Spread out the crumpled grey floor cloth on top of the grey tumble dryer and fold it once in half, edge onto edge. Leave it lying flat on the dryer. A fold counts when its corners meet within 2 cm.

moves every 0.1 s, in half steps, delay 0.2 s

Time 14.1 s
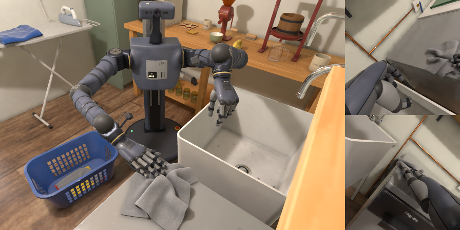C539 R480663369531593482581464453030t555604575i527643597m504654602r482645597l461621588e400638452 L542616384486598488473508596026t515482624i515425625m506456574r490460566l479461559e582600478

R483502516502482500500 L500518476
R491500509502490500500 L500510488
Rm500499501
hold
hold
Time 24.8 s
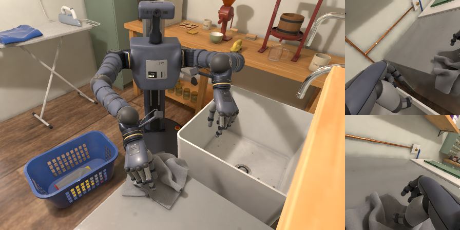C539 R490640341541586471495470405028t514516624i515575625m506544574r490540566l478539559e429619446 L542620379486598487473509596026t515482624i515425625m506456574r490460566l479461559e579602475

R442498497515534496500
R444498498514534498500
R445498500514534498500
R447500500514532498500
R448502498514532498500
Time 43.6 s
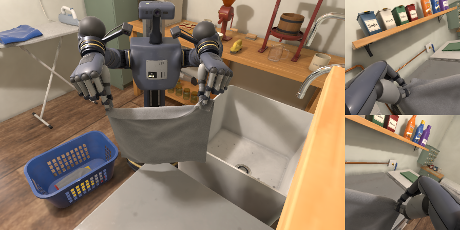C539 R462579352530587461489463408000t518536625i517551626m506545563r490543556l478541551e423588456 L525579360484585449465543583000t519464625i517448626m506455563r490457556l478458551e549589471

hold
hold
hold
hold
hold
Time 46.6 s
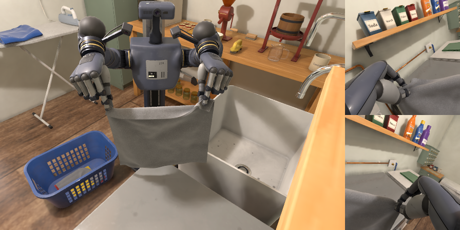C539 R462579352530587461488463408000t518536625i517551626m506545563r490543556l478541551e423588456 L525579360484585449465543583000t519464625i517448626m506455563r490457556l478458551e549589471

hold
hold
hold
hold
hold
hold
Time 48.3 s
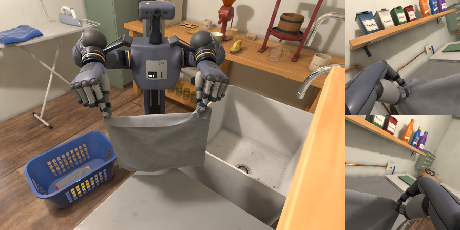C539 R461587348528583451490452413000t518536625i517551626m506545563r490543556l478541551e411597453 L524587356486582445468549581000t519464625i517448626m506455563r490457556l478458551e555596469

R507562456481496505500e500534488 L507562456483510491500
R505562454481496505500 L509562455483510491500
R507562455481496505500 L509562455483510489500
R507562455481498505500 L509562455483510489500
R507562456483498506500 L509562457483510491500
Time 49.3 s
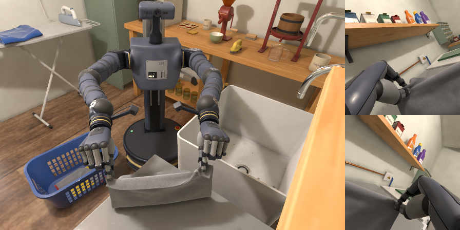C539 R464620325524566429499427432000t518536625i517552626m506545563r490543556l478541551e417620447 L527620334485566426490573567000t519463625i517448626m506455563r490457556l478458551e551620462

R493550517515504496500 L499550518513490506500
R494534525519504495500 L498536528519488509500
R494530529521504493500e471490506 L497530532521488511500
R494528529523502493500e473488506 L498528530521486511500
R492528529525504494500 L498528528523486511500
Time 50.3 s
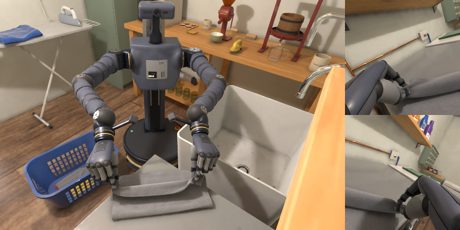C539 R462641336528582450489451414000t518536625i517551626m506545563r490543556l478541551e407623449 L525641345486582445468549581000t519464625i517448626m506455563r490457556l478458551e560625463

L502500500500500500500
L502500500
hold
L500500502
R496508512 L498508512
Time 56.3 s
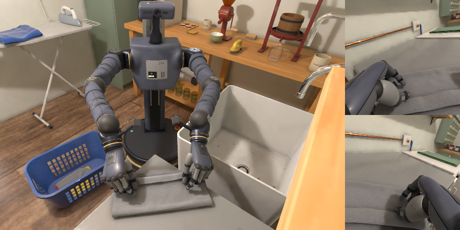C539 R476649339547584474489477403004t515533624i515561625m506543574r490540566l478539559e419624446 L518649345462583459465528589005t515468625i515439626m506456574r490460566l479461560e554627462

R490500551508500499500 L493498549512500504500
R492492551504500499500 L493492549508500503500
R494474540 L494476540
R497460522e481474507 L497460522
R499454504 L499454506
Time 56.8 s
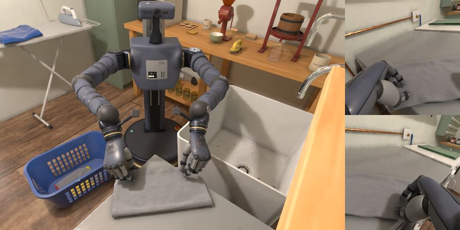C539 R474647351548585479489482402004t515533624i515561625m506543574r490540566l478539559e405622449 L517647357459585467463517591005t515468624i516439626m506456574r490460566l479461560e565627465

R503462496 L501462496
R503480496 L501480496
hold
hold
L500500500
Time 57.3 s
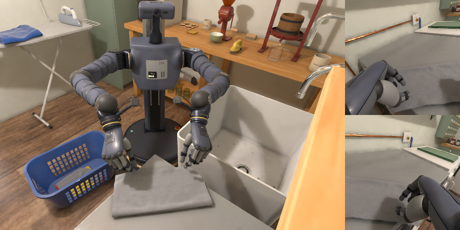C539 R474639351548585480489483402004t515533624i515561625m506543574r490540566l478539559e406618449 L517639357459585468464517592005t515468624i516439626m506456574r490460566l479461560e564623465

hold
hold
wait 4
R503520492498496500500 L497520491496502497500
R508540487494494501500 L496540485494506497500
R508552487 L496552485
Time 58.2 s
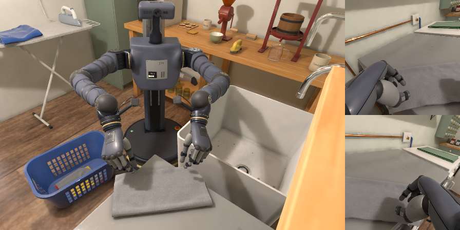C539 R474639351548585479489482402004t515533624i515561625m506543574r490540566l478539559e407619449 L517639357459585467464518592005t515468624i516439626m506456574r490460566l479461560e564624465

R506548489498496500500 L500548488496502499500
R505534479498498500500 L501532480492502497500
R503516464 L503518464490500497500
R505506452496500499500 L503506452486500496500
R504504448492500501500t500499501 L503504450483500493500
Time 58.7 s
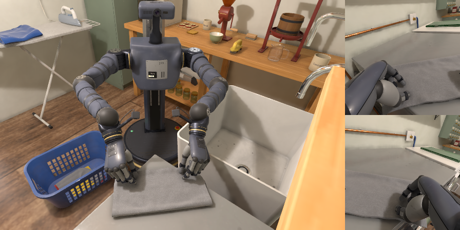C539 R476650346549585479493479402004t515533624i515561625m506543574r490540566l478539559e412625447 L516650351460584464467523592005t515468624i516439626m506456574r490460566l479461560e560629463

R505504456488500502500 L502502458479500491500
R503502466484502502500t499499501 L503502468477498491500
R502502474482502501500 L502502476475498490500t498501500
R503504480482500501500 L501504480475500490500e500508500
R502504484482500501500t498499500 L498504486475500492500
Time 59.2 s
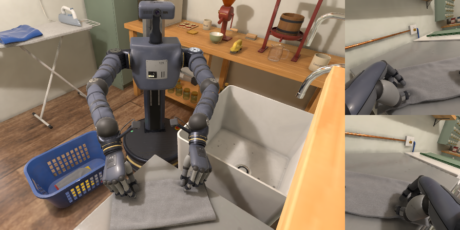C539 R476650335548583470493470405004t516533625i515561625m506543574r490540566l478539559e424627446 L517650341465579450469541586004t516467624i516439626m506456574r490460566l479461560e551631462

R502502486484500502500t497499500 L500502488475500492500t498502501
R502504488484500502500 L500504490475500492500t498502501
R501504490486500500500 L499504492475500490500
R500504490486502500500t498498500e496504499 L499504492475500490500
R500502490486502502500e498498498 L501502492475500492500t498503500
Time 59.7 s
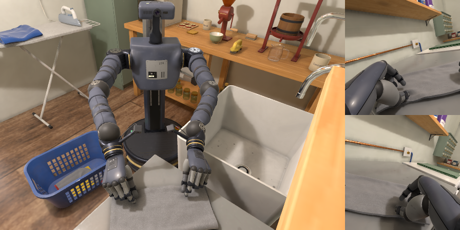C539 R477650331547577458494455411004t515534624i515561625m506543574r490540566l478539559e424630446 L517649337471568433474562574003t515466624i516439626m506456574r490460566l479461560e552636462

R501496492490500500500 L501496492482500495500
R500502500500500500500 L500504500500500500500
Lt500501500
R500504500 Lt501500500
L500508498t501499500
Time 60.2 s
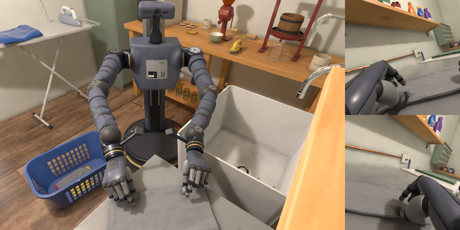C539 R477649329546575452493449414004t514533624i515561625m506543574r490540566l478539559e423629446 L517647336474561425477571566006t514469624i516439626m506456574r490460566l479461560e552639463

Rt499497501
L500502498500500500500
R500502498
Le502490498
hold
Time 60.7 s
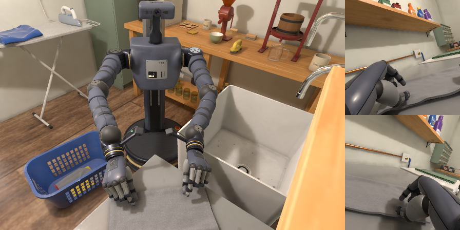C539 R477649329546575452493450414004t514533624i515561625m506543574r490540566l478539559e423629446 L517647335474561425477571566005t515468624i516439626m506456574r490460566l479461560e552639463

hold
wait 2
Rt499497500
R500502500 L500500500
R499486504t500496500 L499484504
R499462508 L501460508
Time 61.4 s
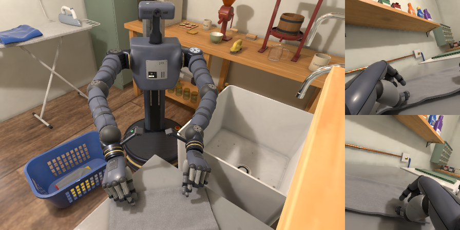C539 R477649329546575452493450414004t515533624i515561625m506543574r490540566l478539559e423629446 L517647335474561425477571566005t515468624i516439626m506456574r490460566l479461560e552638462

R487444518506500501500t500497501 L509442522508500501500
R473436532514500504500t500501500 L517440537522500503500
R462444541519498507500t501503500 L527448547530500502500
R457454542521498507500 L529460551536500501500
R456464540523498508500t500502500 L533468549538500504500
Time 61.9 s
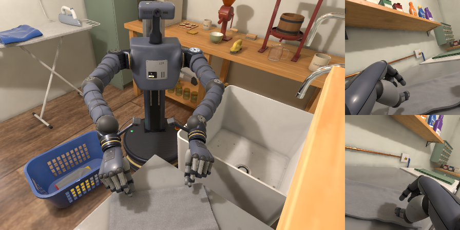C539 R473638334545579458494455411007t515530625i515561625m506543574r490540566l478539559e414621447 L520636341473568431476564573005t515468624i516439626m506456574r490460566l479461560e563625464

R456464538523498508500t500501500 L531468549538500504500
R456464538523498508500 L533468549538500504500
R456464540523498508500 L531468549538500504500e512454514
R456466538523498508500e484462512 L531468547538500504500
R458468536523498508500 L530468545536500503500
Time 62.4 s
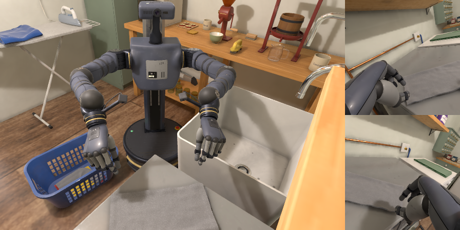C539 R461628346540589476498475403005t515532625i515561625m506543574r490540566l478539559e405613450 L529628355472586458474536590005t515468624i516439626m506456574r490460566l479461560e571612469

R463472531519500507500 L527474538530500504500
R474482522513500506500 L520484527522500503500
R484490512508500503500 L512490516514500500500
R493496505
R498498502502500500500 L500500502502500500500
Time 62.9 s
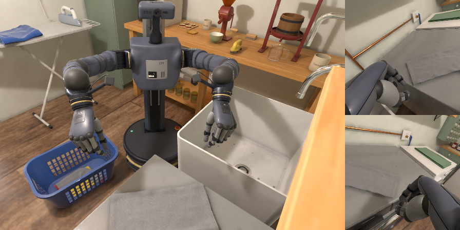C539 R452622355535593491499491400005t515532625i515561625m506543574r490540566l478539559e403607452 L536621366469593481473510596005t515468624i516439626m506456574r490460566l479461560e571606470

L500500500
hold
Li500499500
L495512491496498499500t500509500i499491500
L491530476491496503500
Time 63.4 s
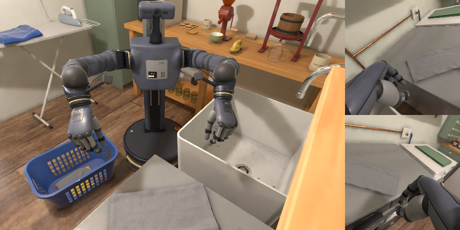C539 R451621355535594492499492400005t515532625i515561625m506543574r490540566l478539559e404606452 L536621366469594483473509596005t515468624i516439626m506456574r490460566l479461560e570605470

L486552457485496504500
L482566443479494505500i500497500
L481574438477492505500
L481574440477492507500
L483568451481494505500
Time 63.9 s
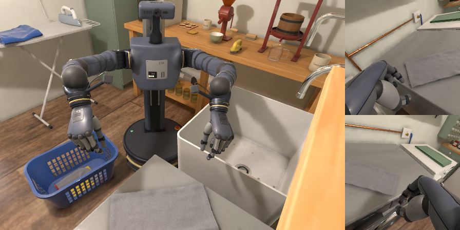C539 R451621355534594492499492400005t515532625i515561625m506543574r490540566l478539559e404606452 L532633356468590471469519593018t514476624i515430626m506456574r490460566l479461560e567615466

L487558466488496502500
L495544477492498501500
L503534482
L507520483
L507508483
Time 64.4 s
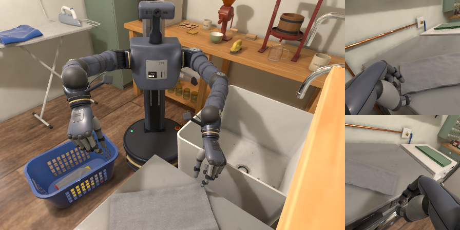C539 R451621355535594492499492400005t515532625i515561625m506543574r490540566l478539559e404606452 L529648345466585459465529589018t514477624i515430626m506456574r490460566l479461560e560624463

L507498481
L507498481
L503494492
L501486508
L504464525e563478513
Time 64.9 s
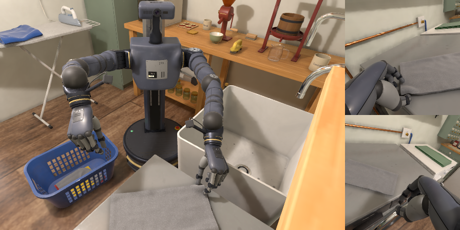C539 R451621355535594492499492400005t515532625i515561625m506543574r490540566l478539559e404606452 L531650341466585459465529589018t515477624i515430626m506456574r490460566l479461560e551624462

L507440537502500500500
L509426550508502499500
L509422560517506496500
L512424569523508493500
L516430571527510494500
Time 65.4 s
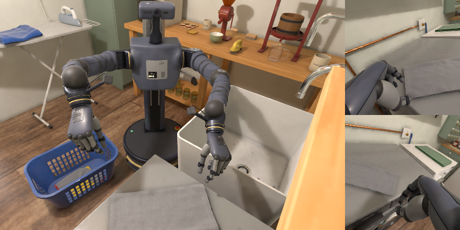C539 R451621355535594492499492400005t515532625i515561625m506543574r490540566l478539559e404606452 L532636350466586462466527590018t515477624i515430626m506456574r490460566l479461560e566615466

L513442563525508496500
L509458548519506497500
L504476529513504496500
hold
L500498502502502500500
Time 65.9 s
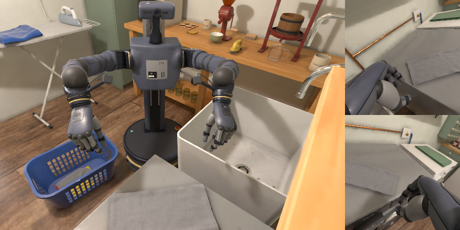C539 R451621355535594492499492400005t515532625i515561625m506543574r490540566l478539559e404606452 L536622366469593481472510595018t515477624i515430626m506456574r490460566l479461560e571606470

L500500500
hold
L498510490496500499500
L496524475492498501500
L494542457485496504500e492524489
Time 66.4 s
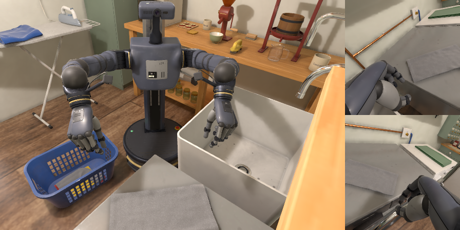C539 R451621355535594492499492400005t515532625i515561625m506543574r490540566l478539559e404606452 L536621366469594482473509596018t515477624i515430626m506456574r490460566l479461560e570606470

L492556442479494503500e486534486
L492566434475494502500e478544483
L490566432473494504500
L491564440477494505500
L491558450481494503500
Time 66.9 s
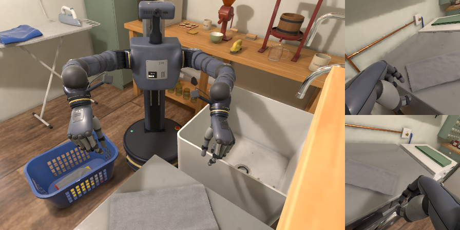C539 R451621355535594492499492400005t515532625i515561625m506543574r490540566l478539559e404606452 L534634352468589466469524592018t515477624i515430626m506456574r490460566l479461560e565616465

L495550465488496502500
L497542479492498501500
L500530490
L501520496
L502510498
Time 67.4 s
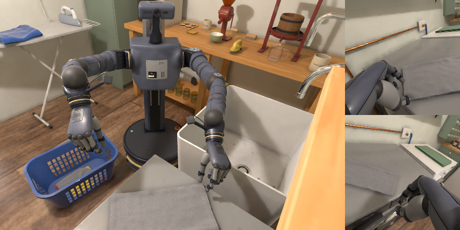C539 R451621355535594492499492400005t515532625i515561625m506543574r490540566l478539559e404606452 L532648341467583455465534587018t515477624i515430626m506456574r490460566l479461560e557625463

hold
L506504501
L510504500
L512502500
L510502500
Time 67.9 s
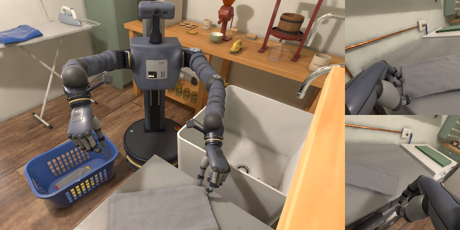C539 R451621355535593492499492400005t515532625i515561625m506543574r490540566l478539559e404606452 L533650341467583454465534587017t516476624i515430626m506456574r490460566l479461560e558625463

L509502495
L505502493
L501502492t498501500
L501500496
L500494498t498502501
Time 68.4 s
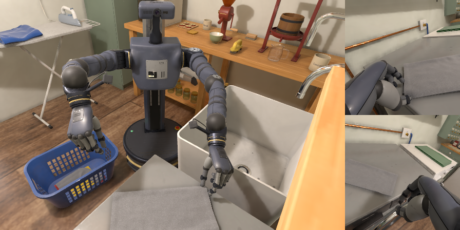C539 R451621355535594492499492400005t515532625i515561625m506543574r490540566l478539559e404606452 L535650340467583455465534587017t516476624i515430626m506456574r490460566l479461560e555625462

L500486500t498502501
L500476502
L501468508
L499456522502500498500t501499500
L500440538506502499500t501499499e556460520
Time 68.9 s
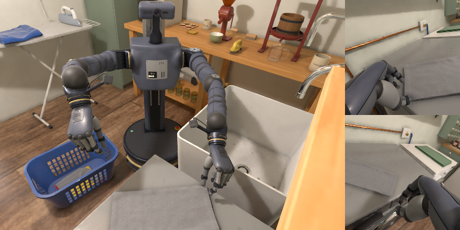C539 R451621355535594492499492400005t515532625i515561625m506543574r490540566l478539559e404606452 L535647340467583455465534587019t514478625i515430626m506456574r490460566l479461560e556623463

L502430555512504498500
L502430567521506497500
L501436571527508498500
L501440571531508497500
L501450561527508496500
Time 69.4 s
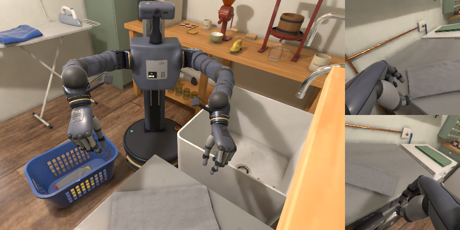C539 R451621355535594492499492400005t515532625i515561625m506543574r490540566l478539559e404606452 L535630354468588465468525591018t515476624i515430626m506456574r490460566l479461560e569612468

L499464546521506497500
L500480528512504498500
hold
hold
hold
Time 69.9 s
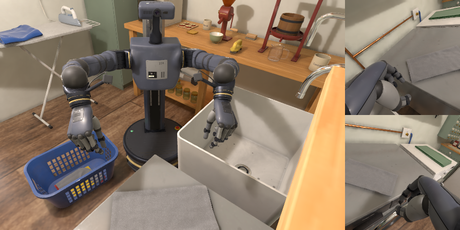C539 R451621355535594492499492400005t515532625i515561625m506543574r490540566l478539559e404607452 L536621366470594482473509596018t515477624i515430626m506456574r490460566l479461560e571606470

R500498502t500499500i500501500 L500498502t500501500i500499500
R494492515t500491500i500510500 L500492516t500508500i500492500
R490484529t500483500i500517500 L501484531
R486478536t500485500 L504478539
R486476538 L504476541e533484521
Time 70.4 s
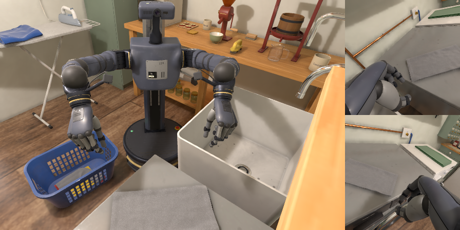C539 R450621357534594492499492400011t515528625i516565625m506543574r490540566l478539559e400606454 L536620368470594483473509596024t515480624i515426626m506456574r490460566l479461560e574605472

R487480534 L503480537
R488484527 L502484529
R494492515 L502490516
hold
hold
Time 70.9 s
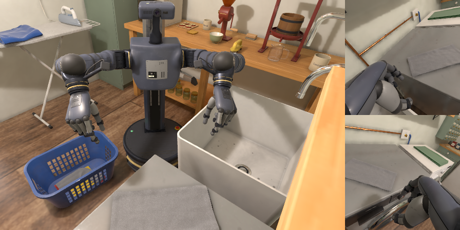C539 R447615365535593492499492400030t515516625i515578625m506543574r490540566l478539559e392605457 L537615378470594482473510596030t515484624i515422626m506456574r490460566l479461560e581602476

R500500500
hold
hold
hold
hold
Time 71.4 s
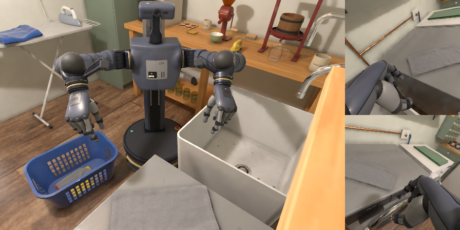C539 R447615366535594492499492400030t515516625i515578625m506543574r490540566l478539559e392605457 L537615378470594483473509596030t515484624i515422626m506456574r490460566l479461560e581602476

hold
hold
hold
hold
hold
